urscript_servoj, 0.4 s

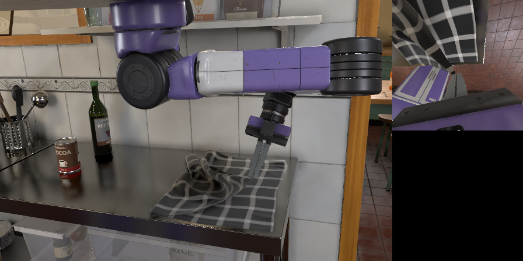R joints 50 94 -103 127 -68 95 -154, 561 -2 1013, -51 -18 -84, 69 -67 -27, 1. Torso joints 477. Camera 56 -740 1416, 41 86 -30, 90 -44 -5
servoj([0.8708, 1.6373, -1.8051, 2.2201, -1.1863, 1.6615, -2.6951])
rq_move(253)
set_torso([0.477])

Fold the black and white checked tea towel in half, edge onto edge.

servoj([0.9449, 1.5995, -1.8666, 2.2195, -1.2965, 1.6452, -2.7444])
rq_move(246)
